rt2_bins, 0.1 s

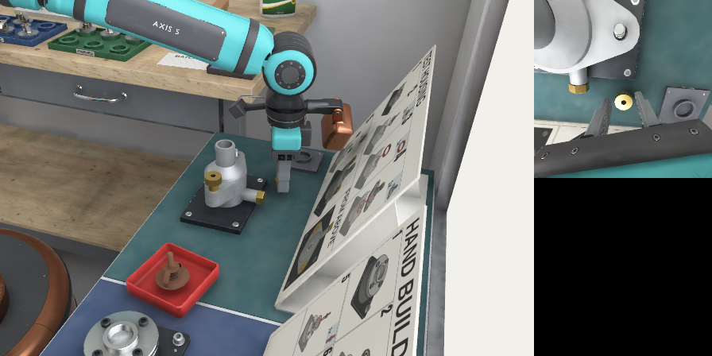R 701 372 30, 0 0 -100, -50 87 0, 40. Camera 1038 -321 569, -39 72 -57, 87 49 3

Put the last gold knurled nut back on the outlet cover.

0 128 128 128 128 128 128 162
